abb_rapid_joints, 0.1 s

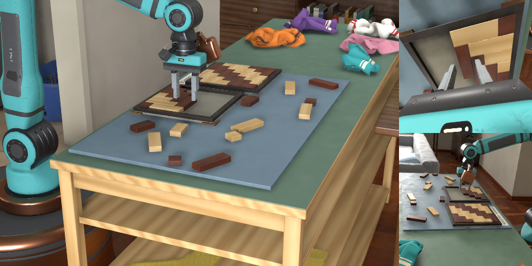R joints 12 -3 112 0 70 -88, 601 -117 49, 0 0 -100, -97 24 0, 45. Camera 938 -1744 612, -17 91 -38, 98 18 -1
MoveAbsJ [12.2,-2.6,112.2,0.0,70.3,-88.3], vmax, fine, tool0;
g_MoveTo 44.6;

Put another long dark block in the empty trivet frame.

MoveAbsJ [14.5,-1.5,109.3,0.0,72.2,-88.0], vmax, fine, tool0;
